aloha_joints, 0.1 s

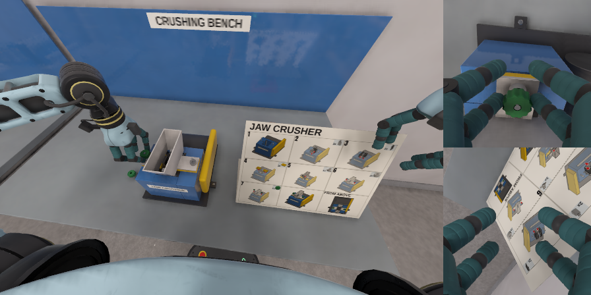R joints 144 81 -109 121 116 -115 15, 331 -332 314, 0 -1 -100, 87 49 0, 36, tips 19 -26 131, 19 26 131, -19 26 131, -19 -26 131. L joints -38 105 46 129 -76 88 52, 363 284 181, 0 0 -100, 100 5 0, 19, tips 19 18 131, 19 -17 131, -19 -20 132, -19 21 132. Torso joints 640. Camera 126 6 552, 60 5 -79, 9 -100 0
[-0.666, 1.830, 0.802, 2.254, -1.335, 1.533, 0.904, 0.17, 0.019, 0.018, 0.131, 0.019, -0.017, 0.131, -0.019, -0.020, 0.132, -0.019, 0.021, 0.132, 2.508, 1.416, -1.901, 2.120, 2.017, -2.003, 0.259, 0.33, 0.019, -0.026, 0.131, 0.019, 0.026, 0.131, -0.019, 0.026, 0.131, -0.019, -0.026, 0.131, 0.640]

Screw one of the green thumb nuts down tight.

[-0.682, 1.858, 0.808, 2.228, -1.333, 1.512, 0.471, 0.17, 0.019, 0.018, 0.131, 0.019, -0.018, 0.131, -0.019, -0.014, 0.131, -0.019, 0.015, 0.131, 2.508, 1.416, -1.901, 2.119, 2.017, -2.003, 0.259, 0.33, 0.019, -0.026, 0.132, 0.019, 0.026, 0.131, -0.019, 0.026, 0.131, -0.019, -0.026, 0.131, 0.640]
